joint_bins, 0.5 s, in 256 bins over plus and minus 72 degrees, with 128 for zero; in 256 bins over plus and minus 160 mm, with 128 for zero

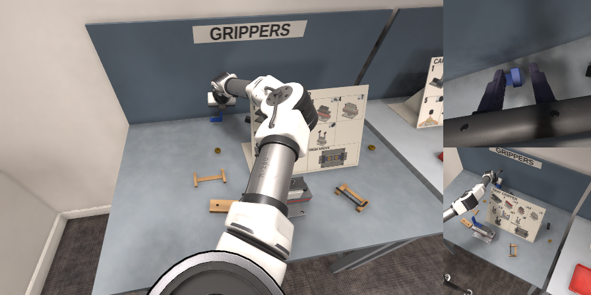R joints 31 104 -123 64 -81 39 35, 1001 -54 70, 53 0 -85, 0 -100 0, 34. Torso joints 685. Base. Camera 249 -5 625, 67 -5 -74, -7 -100 0

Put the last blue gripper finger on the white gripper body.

128 128 128 128 128 128 128 0 128 128 128 128
